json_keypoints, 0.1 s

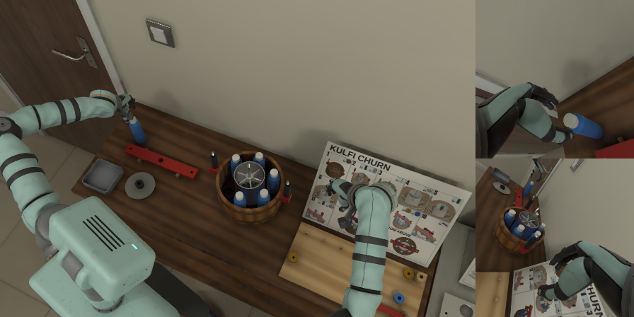R 586 -244 289, 0 1 -100, 47 88 1, 40, tips 12 13 105, 17 65 105, 3 65 105. L 498 511 170, 0 0 -100, -87 -49 0, 48, tips 13 -9 105, 18 -70 105, 4 -70 105. Base. Camera 64 -359 1352, 38 33 -86, 61 -79 -4
{"right": {"points": [585.5, -245.3, 409.0, 571.4, -270.7, 288.8, 599.8, -218.1, 289.2], "thumb": [12.2, 12.8, 104.7], "index": [17.4, 65.2, 105.3], "middle": [3.2, 65.3, 105.1]}, "left": {"points": [498.6, 511.7, 290.4, 468.5, 494.7, 170.5, 528.1, 528.1, 170.2], "thumb": [12.8, -9.1, 104.8], "index": [18.1, -69.9, 105.1], "middle": [3.8, -70.1, 105.1]}, "base": [0.0, 0.0, 0.000]}

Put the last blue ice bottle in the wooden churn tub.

{"right": {"points": [585.5, -245.2, 408.9, 571.3, -270.7, 288.7, 599.8, -218.0, 289.1], "thumb": [12.3, 13.0, 104.7], "middle": [3.2, 64.9, 105.0]}, "left": {"points": [498.8, 512.9, 275.7, 472.1, 498.0, 155.8, 524.8, 527.4, 155.6], "thumb": [12.8, -14.1, 104.3], "index": [18.1, -65.9, 105.1], "middle": [3.8, -67.7, 105.1]}}
